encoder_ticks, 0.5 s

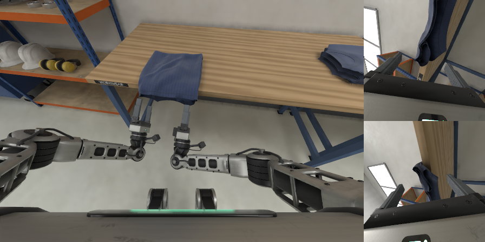R joints 32 6 -95 66 -80 -100 26, 457 -23 753, 87 -15 48, 47 -8 -88, 110. L joints 48 33 -113 79 -79 -93 53, 491 164 753, 87 -15 48, 47 -9 -88, 110. Torso joints 300. Base. Head 0 54. Camera 113 0 1163, 58 0 -81, 0 -100 0
2418,2111,970,2798,1133,910,2339,110,2589,2424,758,2947,1155,984,2650,110,300,0,0,2048,2048,2667

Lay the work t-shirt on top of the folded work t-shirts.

2449,2122,992,2798,1152,947,2345,110,2618,2414,780,2931,1174,1030,2657,110,300,0,0,2048,2049,2667
